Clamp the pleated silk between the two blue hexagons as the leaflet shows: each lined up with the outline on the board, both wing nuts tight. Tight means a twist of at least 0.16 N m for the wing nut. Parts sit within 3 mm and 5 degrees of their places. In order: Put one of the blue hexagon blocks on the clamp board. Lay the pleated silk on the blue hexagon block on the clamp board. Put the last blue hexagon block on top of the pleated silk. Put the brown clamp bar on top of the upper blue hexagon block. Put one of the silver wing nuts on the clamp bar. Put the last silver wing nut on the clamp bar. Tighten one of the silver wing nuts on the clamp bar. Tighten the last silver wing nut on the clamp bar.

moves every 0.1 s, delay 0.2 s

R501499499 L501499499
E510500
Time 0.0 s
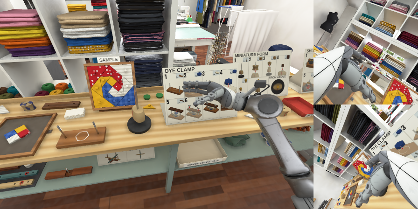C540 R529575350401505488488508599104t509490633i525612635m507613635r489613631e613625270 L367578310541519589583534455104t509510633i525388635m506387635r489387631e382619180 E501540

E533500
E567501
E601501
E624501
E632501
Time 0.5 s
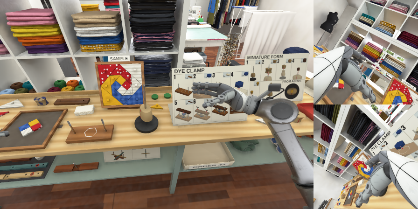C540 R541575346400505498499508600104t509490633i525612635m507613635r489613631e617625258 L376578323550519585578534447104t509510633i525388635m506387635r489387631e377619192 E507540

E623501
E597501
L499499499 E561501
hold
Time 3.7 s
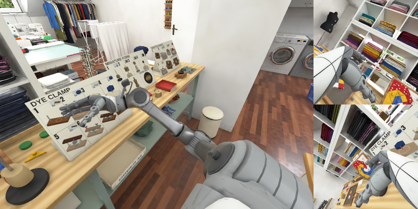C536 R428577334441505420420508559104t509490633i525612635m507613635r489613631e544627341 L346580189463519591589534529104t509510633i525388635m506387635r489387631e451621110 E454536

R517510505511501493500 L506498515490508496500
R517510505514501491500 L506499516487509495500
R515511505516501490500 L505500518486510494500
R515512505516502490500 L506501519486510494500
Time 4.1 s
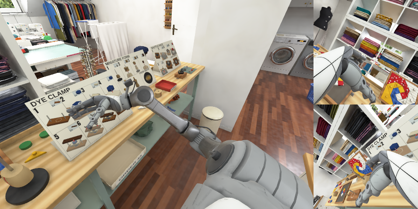C536 R433581336441518422421507561104t509490633i525612635m507613635r489613631e549624343 L348580194471530591593533519104t509510633i525388635m506387635r489387631e447616107 E454536

R515514504516501490500 L507502520486510495500
R517515504516501489500 L509503521486511495500
R517516503516501489500 L510503522486511495500
R518517504515501489500 L511504524486511495500
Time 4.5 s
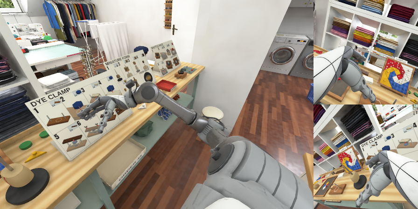C536 R439588338444544430423504564104t509490633i525612635m507613635r489613631e558614348 L351582202487549586596527499104t509510633i525388635m506387635r489387631e436603100 E454536

R518518503515500489500 L513504525486510495500
R518518503515499488500 L514505526486511495500
R517518502515499489500 L515505527486511495500
R515518502514499490500 L515506527486511495500
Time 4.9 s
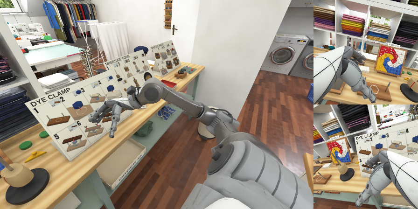C536 R446596340451566443425501566104t509490633i525612635m507613635r489613631e566605351 L356585211503566575596518480104t509510633i525388635m506387635r489387631e422589098 E454536

R513518502511500492500 L515506527487510495500
R511515502507500495500e506497498 L514506526488509496500
R507509501503500497500 L512507522491507497500
L509506516494505498500e479473512
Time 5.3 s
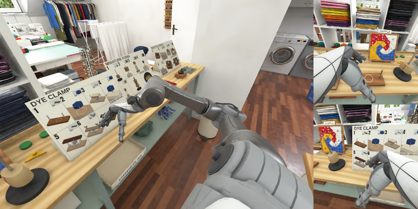C536 R452604342461580455424500565104t509490633i525612635m507613635r489613631e571598353 L362588222519578560593506464104t509510633i525388635m506387635r489387631e406574102 E454536

L505503508497503499500e489484506
L503501502e495492504
hold
hold
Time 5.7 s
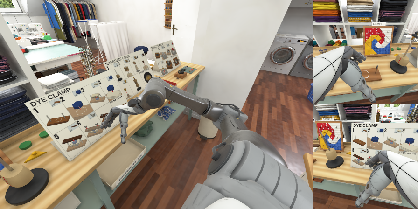C536 R453606342463582456424500565104t509490633i525612635m507613635r489613631e572598352 L365591227524582552590500457104t509510633i525388635m506387635r489387631e397562106 E454536

hold
hold
R501499499
L502498499
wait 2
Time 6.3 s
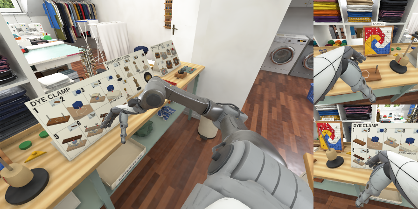C536 R453606342463582456424500565104t509490633i525612635m507613635r489613631e572598352 L366590227524582552590500457104t509510633i525388635m506387635r489387631e397562106 E454536

hold
E502500
E518503
E547508
E583513
E613518
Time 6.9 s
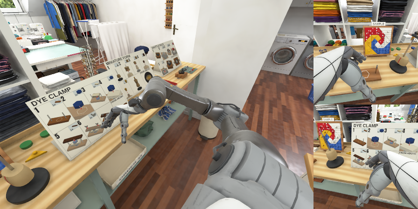C536 R457605343461582457426500568104t509490633i525612635m507613635r489613631e576598350 L366590231526582551589500455104t509510633i525388635m506387635r489387631e394562110 E456536

E629521
E627521
R501499499 E608518
E573512
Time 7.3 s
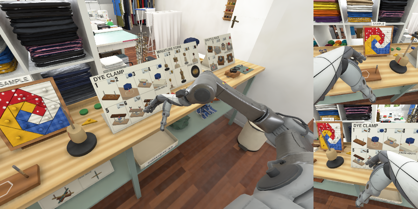C540 R503604350448582475456500590104t509490633i525612635m507613635r489613631e616596312 L377589279543582538566500425104t509510633i525388635m506387635r489387631e358561155 E477539

hold
hold
hold
hold
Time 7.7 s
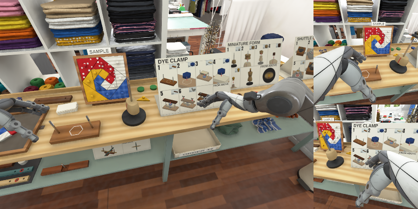C543 R547602339443582495492500600104t509490633i525612635m507613635r489613631e639595263 L405587319554582520534500406104t509510633i525388635m506387635r489387631e342559211 E499543

hold
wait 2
B500498500
B501492501
B503485503
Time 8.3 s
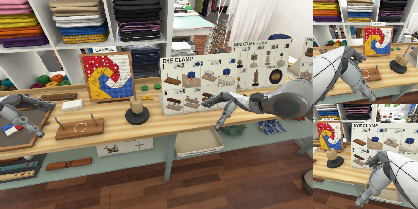C543 R550602338443582496494500600104t509490633i525612635m507613635r489613631e640595261 L407587321554582519533500405104t509510633i525388635m506387635r489387631e342559214 E500543

B505478504
B506470505
B506463506
B508457507
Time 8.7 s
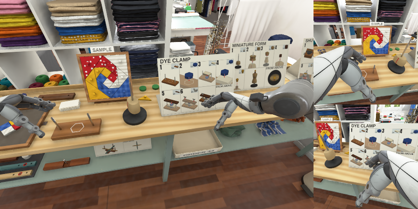C543 R550602338443582496494500600104t509490633i525612635m507613635r489613631e639595260 L407587321554582519533500405104t509510633i525388635m506387635r489387631e341559214 E500543

B509451507
B510445509
B511441510
B512436510
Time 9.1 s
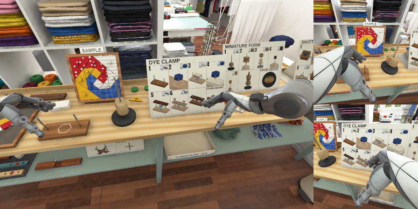C543 R550602338443582496494500600104t509490633i525612635m507613635r489613631e638595260 L407587321554582519533500405104t509510633i525388635m506387635r489387631e340559214 E500543

B513432510
B513429511
B514427512
B514425513
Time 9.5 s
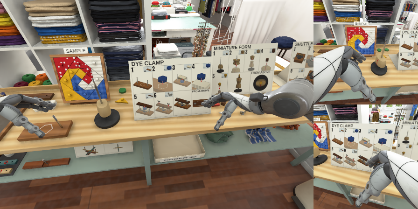C543 R550602338443582496494500600104t509490633i525612635m507613635r489613631e640595261 L407587321554582519533500405104t509510633i525388635m506387635r489387631e342559214 E500543

B515425513
B514425512
B514425512
B514427512
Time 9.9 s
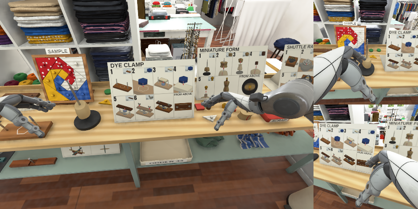C543 R549602338443582496494500600104t509490633i525612635m507613635r489613631e636595259 L406587321554582519533500405104t509510633i525388635m506387635r489387631e338559214 E500543

B514429511
B513432511
B512435510
B511440510
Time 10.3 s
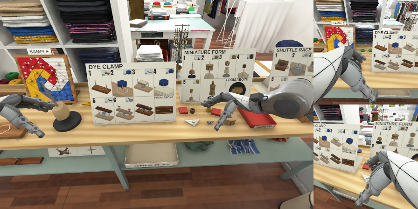C543 R549602338443582496494500600104t509490633i525612635m507613635r489613631e636595259 L406587321554582519533500405104t509510633i525388635m506387635r489387631e338559214 E500543

B510444509
B509450508
B508455507
B507462506
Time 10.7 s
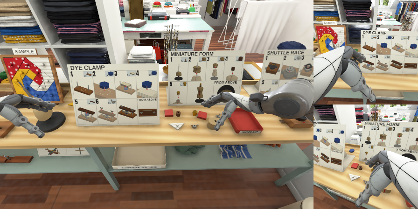C543 R549602338442582496494500600104t509490633i525612635m507613635r489613631e637595260 L406587321554582519533500406104t509510633i525388635m506387635r489387631e339559214 E500543

B506469505
B505477504
B503484503
B501491501
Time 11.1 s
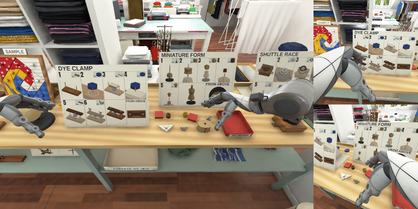C543 R549602338442582496494500600104t509490633i525612635m507613635r489613631e638595260 L406587321554582519533500406104t509510633i525388635m506387635r489387631e340559214 E500543

hold
hold
hold
hold
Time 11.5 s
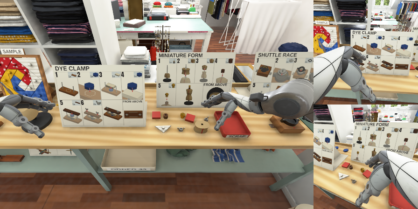C543 R549602338443582496494500600104t509490633i525612635m507613635r489613631e640595261 L406587321554582519533500406104t509510633i525388635m506387635r489387631e342559214 E500543

hold
hold
hold
hold
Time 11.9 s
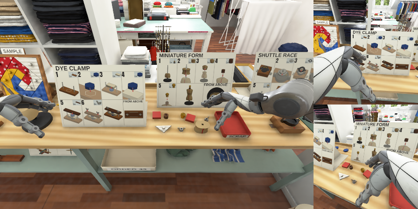C543 R549602338443582496494500600104t509490633i525612635m507613635r489613631e640595260 L406587321554582519533500405104t509510633i525388635m506387635r489387631e342559214 E500543

E500502
E500518
E500544
E500568
E500574
E500557
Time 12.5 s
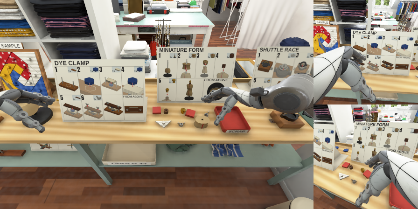C549 R549600339443582496494500600104t509490633i525612635m507613635r489613631e640592261 L406585322554582519533500406104t509510633i525388635m506387635r489387631e342557215 E500548

hold
hold
hold
hold
